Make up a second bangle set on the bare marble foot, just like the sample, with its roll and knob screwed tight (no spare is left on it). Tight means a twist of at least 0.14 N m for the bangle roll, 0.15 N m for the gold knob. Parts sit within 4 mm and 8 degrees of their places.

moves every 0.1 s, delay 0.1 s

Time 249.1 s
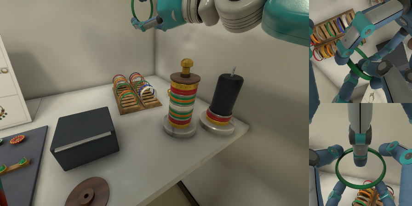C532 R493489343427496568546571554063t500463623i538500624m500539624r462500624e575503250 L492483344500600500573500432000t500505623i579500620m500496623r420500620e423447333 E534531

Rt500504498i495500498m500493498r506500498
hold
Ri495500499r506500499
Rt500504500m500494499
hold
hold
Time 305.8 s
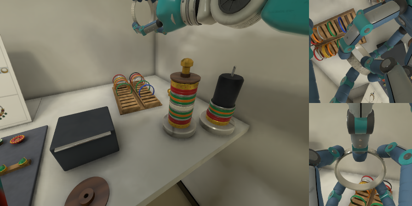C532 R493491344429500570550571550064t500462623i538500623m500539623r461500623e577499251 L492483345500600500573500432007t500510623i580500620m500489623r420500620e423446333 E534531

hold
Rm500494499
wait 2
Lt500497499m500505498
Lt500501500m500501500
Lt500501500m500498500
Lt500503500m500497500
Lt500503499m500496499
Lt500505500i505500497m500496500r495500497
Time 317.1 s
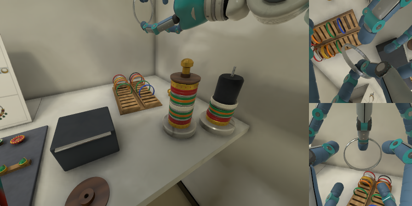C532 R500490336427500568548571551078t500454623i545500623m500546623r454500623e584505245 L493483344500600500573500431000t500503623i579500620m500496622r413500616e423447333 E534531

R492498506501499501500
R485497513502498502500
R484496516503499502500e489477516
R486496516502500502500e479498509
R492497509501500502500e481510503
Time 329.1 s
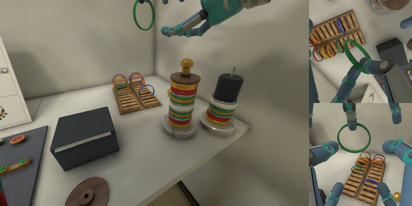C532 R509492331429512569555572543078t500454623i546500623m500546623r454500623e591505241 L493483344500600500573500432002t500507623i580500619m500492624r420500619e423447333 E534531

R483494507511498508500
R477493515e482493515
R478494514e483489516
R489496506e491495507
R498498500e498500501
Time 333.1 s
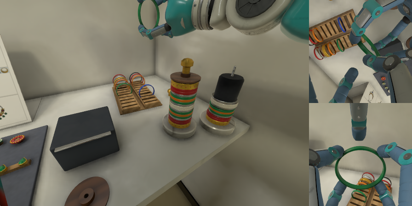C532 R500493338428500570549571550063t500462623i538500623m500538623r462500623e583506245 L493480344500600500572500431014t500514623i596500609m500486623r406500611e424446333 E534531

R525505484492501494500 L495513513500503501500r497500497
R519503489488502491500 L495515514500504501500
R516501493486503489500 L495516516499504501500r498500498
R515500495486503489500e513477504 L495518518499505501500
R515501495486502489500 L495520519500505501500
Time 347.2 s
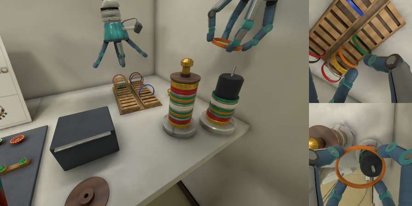C532 R543507326487598515595516474063t500462623i538500623m500538623r462500623e582466255 L468530366509600504540500409015t500515623i596500609m500486623r409500613e401464329 E534531

R512507498486503489500 L495521504500501500500
R509509499489502491500 L497519502
R508514498495501495500 L498517500
R507513497 L500512499
R504506498 L501505499
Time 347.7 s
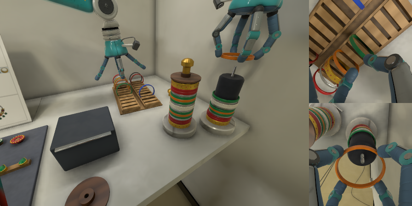C532 R548513325500600499595500470063t500462623i538500623m500538623r462500623e573465258 L466540367509600503540500408015t500515623i596500609m500486623r409500613e401468329 E534531

hold
hold
hold
R501510499501500500500 Lt500498499i500500499m500504498r495500496
R501521499502500500500 Lt500494497i498500502m500508496r498500498
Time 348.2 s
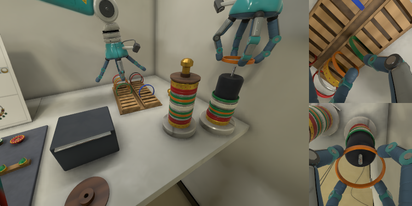C532 R549515325500600500595500470063t500462623i538500623m500538623r462500623e574467258 L466541367509600504540500408015t500515623i596500609m500486623r408500613e401469329 E534531

R500522498 Lt500499499i501500499m500502499r496500496
R500518498 L500499499t500497499i500500499m500505498r499500499
R498519499 L500505498i498500502r501500501
R498522500e498509500 L501513497i496500503r503500502
R500524500 L500514498t500503502i503500497m500495503r495500495
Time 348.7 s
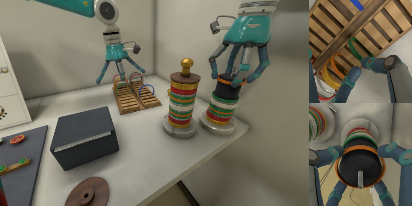C532 R549529325500600502595500470063t500462623i538500623m500538623r462500623e576475257 L467544367509600504540500408003t500510621i591500613m500493620r410500614e402470330 E534531

R500522500 L499510499r495500496
R499513499 L500504500i506500495r494500495
Ri495499500m499494499r506499499 L500500500m500497501
Ri495499500m499494499r506499499
Ri495499500m499494499r506499499
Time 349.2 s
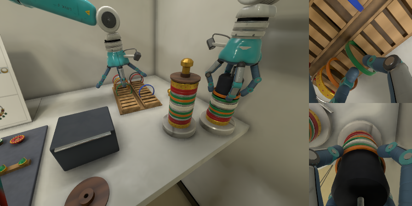C532 R549536325500600502595500470063t500462623i538500623m500538623r462500623e575478257 L467548367509600503540500408012t500513623i597500608m500487623r405500609e402472330 E534531

Rt500502500i496499499m499496499r504499499 Lt500496500m500504500
Rt500501500i499500500m500499500r501500500 Lt500495500m500505500
Rt500499500i501500500m500501500r499500500 Lt500495500m500505500
Rt500498500i502500500m500502500r498500500 Lt500495500m500506500
Rt500497500i503500500m500503500r497500500 Lt500499499m500502499
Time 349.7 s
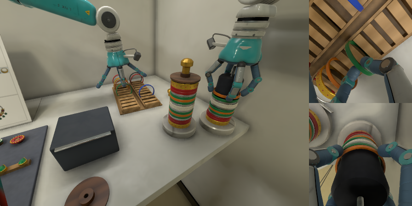C532 R549536325500600502595500470065t500461623i539500623m500539623r461500623e575478257 L467548367509600503540500408005t500509623i597500608m500490624r405500610e402472330 E534531

Rt500496500i505500500m500504500r496500500 Lt500496497i498500501m500507495r500500499
Rt500495500i506500500m500506500r494500500 Lt500494496i495500504m500509494r503500502
Rt500496500 Li495500504m500509495r505500504
Li495500504m500508496r504500503
Li495500504r502500502
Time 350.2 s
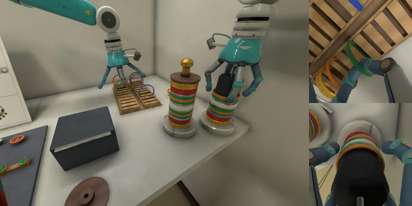C532 R549535325500600502595500470077t500455623i545500623m500545623r455500623e575478257 L467547367509600504540500408002t500508623i592500612m500492622r411500615e402472330 E534531

R500496499 Li495500504
R500483499 Li494500504m500507497
R499467498
R499457498 Li495500503m500505498r501500500
R499453498501500500500 L499497499i495500503
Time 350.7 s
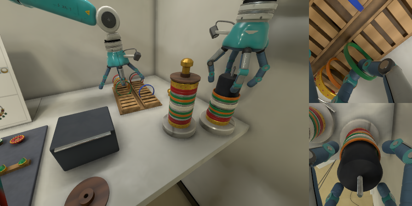C532 R549524325500600502595500470078t500455623i546500623m500546623r454500623e577472257 L467547367509600503540500408000t500505621i584500617m500496621r413500616e402472330 E534531

R495456499503500502500 L500489499t500499502i512500491m500501502r491500492
R489463501505499504500 L500480499
R488474501509498507500 L500471499t500497501
R487484500512497510500e524499490 L501464498500499500500t500496498i504500497m500506497r497500498
R487489500514497511500 L507456494500497501500t500493496i496500503m500511494r501500501
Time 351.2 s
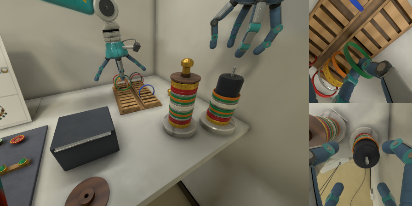C532 R544507326490598515595514474078t500455623i546500623m500546623r454500623e583466254 L467536367509600504540500408000t500505624i596500609m500495624r405500609e401467329 E534531

R485489501514497511500 L513453488499495501500m500510495r503500503
R484491502514497511500 L517455484499492501500t500493496i495500504m500510494r505500504
R483491502515497511500 L521457482498490502500i495500504r505500504
R483491501515497511500 L523457481498490503500i494500504r505500504
R483491501514496511500 L522456480499490502500r505500504e519482505
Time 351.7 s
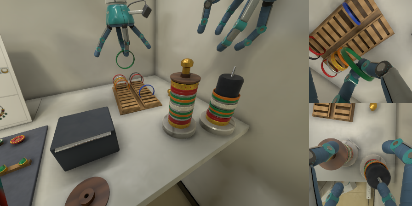C532 R535503327471588538592537485078t500455623i546500623m500546623r454500623e592471250 L476515359506600503552499415000t500504623i589500614m500496623r409500613e404461330 E534531

R483492501514496511500 L521458480499490502500i495500503r506500504
R483492501514497511500 L522459480498490502500i495500503r506500504
R483491501514497511500 L523459481498490502500i494500503r505500503
R483491501514497511500 L521461482499491502500r504500503
R483491500515497511500 L517465482499492501500r503500502
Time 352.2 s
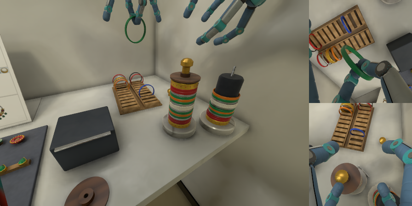C532 R525498329450565557581559505078t500455623i546500623m500546623r454500623e597483245 L489490348501600501568500427000t500504623i580500620m500496623r417500618e419450333 E534531

R482492499515497510500 L514471484499493501500r502500501
R482493500514497510500e499522494 L508483491r499500499
R483494502514497511500e497522495 Lr499500499
R483494504514497511500 Lr501500500
R483492504515496511500 L499498499
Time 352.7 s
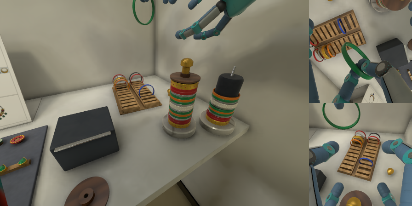C532 R515494330436536568567569527078t500455623i546500623m500546623r454500623e596496242 L493483344500600500573500431000t500504623i579500620m500497623r419500619e424447334 E534531

R484492503515496511500 Lr502500501
R485493503514497511500 L499498499
R485494504514497511500
R485495505513497509500e491507502
R480495509508499506500e485499509
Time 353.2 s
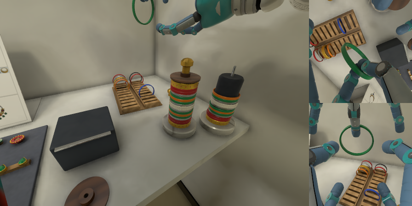C532 R507491333427503568550571550078t500455623i546500623m500546623r454500623e590505242 L493483344500600500573500431000t500504623i579500620m500497623r420500620e424447334 E534531

R476494513e479496514
R483496509e485498509
hold
R500498499
hold
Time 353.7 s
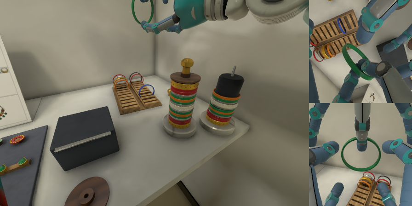C532 R500490337427500569548571551078t500455623i546500623m500546623r454500623e584504246 L493483344500600500573500431000t500504623i579500620m500497623r420500620e423447334 E534531

R498498500
R493498506501500501500
R487498513503501502500
R484498515503501503500
R485497514502501503500
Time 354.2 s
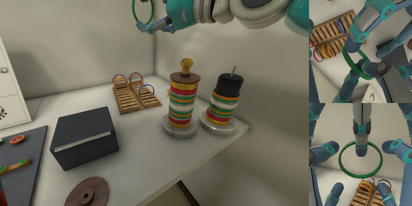C532 R495489341428496569547571553078t500455623i546500623m500546623r454500623e579501249 L493483344500600500573500431000t500504623i579500620m500497623r420500620e424447333 E534531

R492497508
hold
hold
Rt500504500i496500500m500496500r504500500
R499498500501500500500t500512500i488500500m500488500r512500500
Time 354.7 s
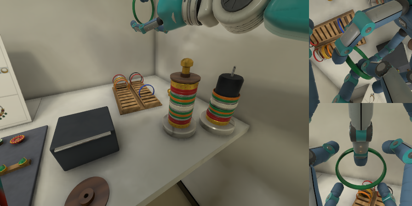C532 R493489344428494570546571553078t500455623i546500623m500546623r454500623e577499251 L493483344500600500573500431000t500504623i579500620m500497623r420500620e424447334 E534531

Rt500512500m500488500r512500500
Rt500502500i496500500m500496500r504500500
Rt500503499i494500499m500493499r506500499
hold
Ri495500499
Rm500494499
hold
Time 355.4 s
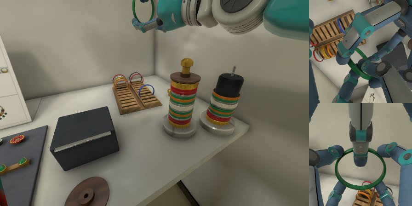C532 R493489344428494569546571554064t500462623i538500623m500539623r461500623e578498251 L493483344500600500573500431000t500505623i579500620m500496623r420500620e424447334 E534531

hold
Lt500495497i502500499m500509495r499500499
Lt500501499i507500496m500501498r492500495
Lt500507499i515500491m500493499r489500493
Lt500509500i514500491m500490500r489500492
Lt500507500i510500492r491500494
Lr494500496
Lr496500497
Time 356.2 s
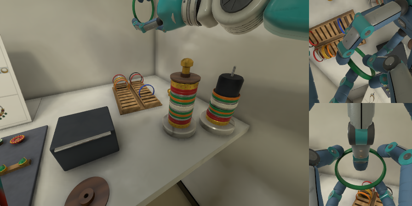C532 R493489344428494569546571554064t500462623i538500623m500539623r461500623e578498251 L493483344500600500573500431013t500514623i594500611m500487623r406500610e424447334 E534531

Li503500497r498500498
L499492499i503500497
L499480498r497500497
R506500492 L499478497
R517502482 L499487498r498500498
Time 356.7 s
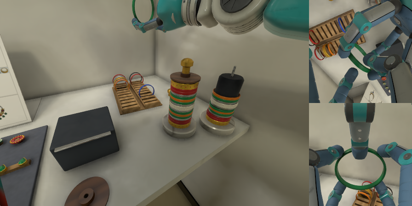C532 R493489343428494569546570554064t500462623i538500623m500539623r461500623e578498251 L493478344500600500573500431015t500514623i592500612m500486623r406500611e424446333 E534531

R525504477498501499500 L497499502r498500498
R527505480495501496500e520520479 L493508508500502500500
R523505484492501493500e519505487 L489514512500503499500
R518502489488502491500e515497494 L488517513501504499500
R516502492485503490500 L486519514501504499500r498500498
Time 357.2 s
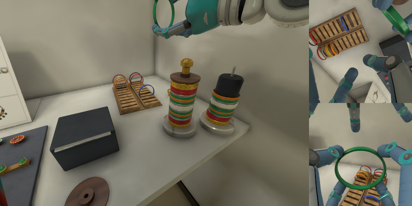C532 R507493333430509571554572544064t500462623i538500623m500539623r461500623e587509241 L489483348501600500570500428015t500514623i592500612m500486623r407500611e420448333 E534531

R516503495485503489500 L485520517501504499500
R516504496485502489500 L484521520501505499500
R517504495485502489500 L484522521501505499500r498500498
R517503495485503489500 L484521520501505499500
R517502496485503489500 L485519518501505499500
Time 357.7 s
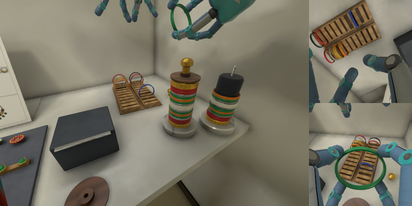C532 R517497331440543567570568520064t500462623i538500623m500539623r461500623e593498243 L481495359503600501563499422015t500514623i592500612m500486623r408500612e413454332 E534531

R517503496485503489500 L485519518501505499500r498500498
R516504496485502489500 L485520517501505499500r496500496
R516504497485502489500 L485521517501505499500e492505498
R517504497485503488500 L485520519501505499500
R518504496485503488500 L485520519501505499500
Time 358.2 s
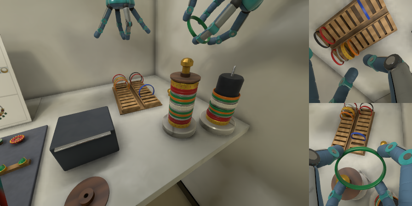C532 R527501329455572553584554498064t500462623i538500623m500539623r461500623e594485247 L473507370505600502555500417015t500514623i592500612m500486623r408500612e408458331 E534531

R518504497485503489500 L485519518501505499500
R517504498485503489500 L485519518501504499500
R515504497485503489500 L484522519501504499500
R515503497486502489500 L483523519501505499500
R516503497486502489500 L484523519501506499500
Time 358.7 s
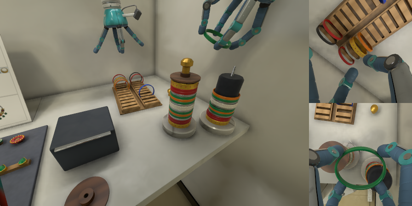C532 R537504327475591532593532481064t500462623i538500623m500539623r461500623e589474252 L464520381507600503547500412015t500514623i592500612m500486623r408500612e406463331 E534531

R516504496485503489500 L485524518501506499500
R515506497485503489500 L486525516501505499500
R513507498485503489500 L489525513501504499500
R510506498486503489500 L493524508
R508508498489502491500 L495522504
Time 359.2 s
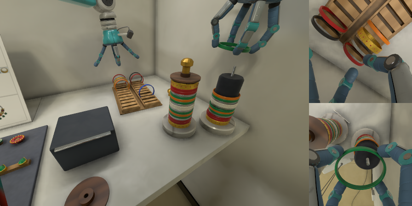C532 R546509326496600505595506471064t500462623i538500623m500539623r461500623e576467257 L458535389509600503540500408015t500514623i592500612m500486623r408500612e407470332 E534531

R507514497495501495500 L497520502
R506515497 L499515500
R504507498500500500500 L500506499
hold
hold
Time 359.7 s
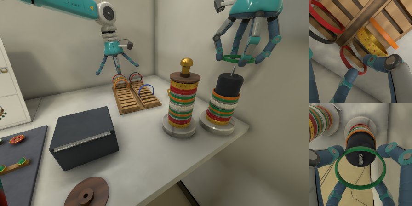C532 R548514325500600500595500470064t500462623i538500623m500539623r461500623e574469258 L457542389508600504540500408015t500514623i592500612m500486623r408500612e407473332 E534531

hold
R500510500e500502501 Lt500498499m500504498
R499520499 Lt500495498i501500499m500509496r498500499
R499521498 Lt500499500i504500497m500503499r496500496
R499519499 Lt500497499i502500498m500505498r498500498
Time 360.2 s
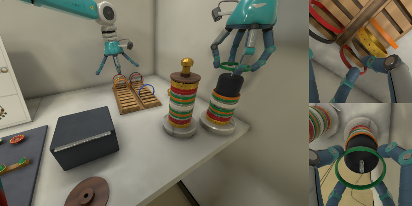C532 R548520325500600500595500470064t500462623i538500623m500539623r461500623e575470257 L457542389508600504540500408007t500511622i592500613m500491621r407500612e408473332 E534531

R499519499 Lt500502501i503500497m500496502r497500497
R499520499 Li503500497
R500522500 Li503500497
R500522501
R500513500i495499499m499494499r505499499
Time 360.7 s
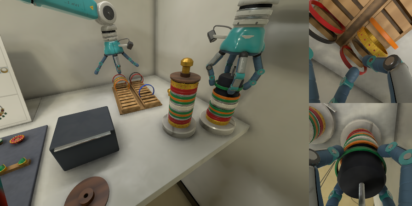C532 R548533325500600500595500470064t500462623i539500623m500539623r462500623e574479257 L457541389508600504540500408011t500513623i591500613m500488623r404500609e408473332 E534531

hold
Ri495499499m499494499r505499499
Ri495499499m499494499r505499499 L499500499
Ri495499499m499494499r505499499 L499506499
Ri495499499m499494499r505499499 L499511499
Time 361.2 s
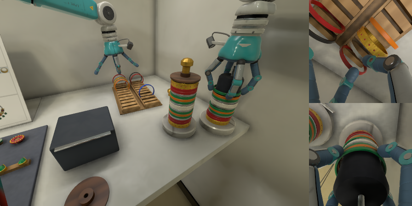C532 R548534325500600500595500470063t500462623i538500623m500539623r461500623e574479257 L457542389509600504540500408012t500513623i591500613m500488623r404500608e407473332 E534531

R500499500500500499500i495499499m499494499r505499499 L499512499
Ri495499499r505499499 L500510500
Ri495499499r505499499 L500505500
R499498499i495499499r506499499
Ri496499499r506499499 L499499499
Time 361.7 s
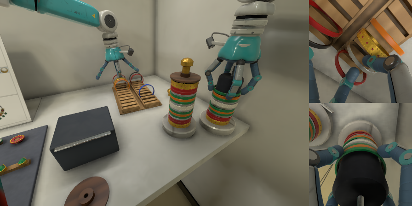C532 R548535325501600500595499470063t500462623i538500623m500539623r461500623e573479257 L457547390509600504540500408011t500513623i591500613m500488622r404500608e408476333 E534531

Ri495499499r506499499 Lm500499501
Ri495499499r505499499
Ri495498499m499495499r505499499 Lm500498501
Rt500502500i498499500m500497500r503499500 Lt500496501i505500495m500504501
Rt500501500i500500501m500500501r500500501
Rt500498500i502500500m500501500r498500500 Lt500495500m500505500
Rt500497500i503500500m500503500r497500500 Lt500494499m500506499
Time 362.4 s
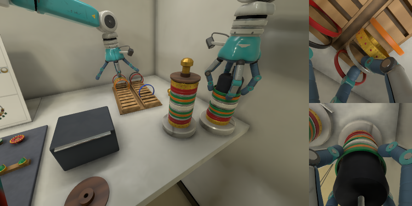C532 R548535325501600500595499470065t500461623i540500623m500540624r460500624e573479257 L457548389508600504540500408004t500509624i592500612m500491624r404500608e408476332 E534531

Rt500496500i504500500m500504500r496500500 Lt500497499m500503499
Rt500494500i506500500m500505500r495500500 Lt500496498i503500497m500507496r501500501
Lt500495496i501500500m500511493r504500503
Li498500502m500510494r505500504
Rr498500500 Lt500496498i497500503r505500504
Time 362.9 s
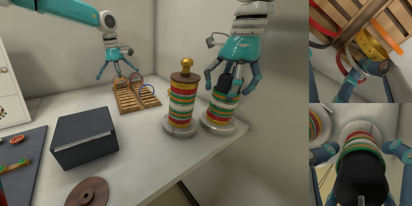C532 R548535325501600500595499470077t500455623i546500623m500545624r455500623e573479257 L457548389508600504540500408000t500505622i592500612m500498621r407500611e408476332 E534531

Li496500503m500505498r505500504
R500490499m500501500 Lr505500504
R500474499 Lt500496498i498500501r506500504
R500461500 Lr506500504
R501455499 Lr506500503
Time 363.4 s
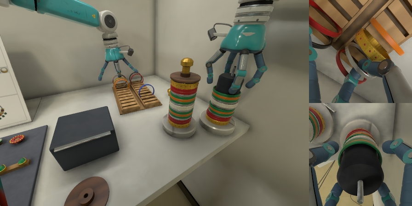C532 R549527325501600500595499470078t500454623i546500623m500546624r454500623e574477257 L457548389508600504540500408000t500505622i585500617m500498621r414500616e408476332 E534531

R497456499502500501500 L500493499r506500503
R490460499504499504500e506480498 L500484499i503500498r505500503
R486470499508498506500e513488496 L500472498
R487482499512498508500e523501492 L501461497
R488490499514497511500e527510490 L507455491500498500500
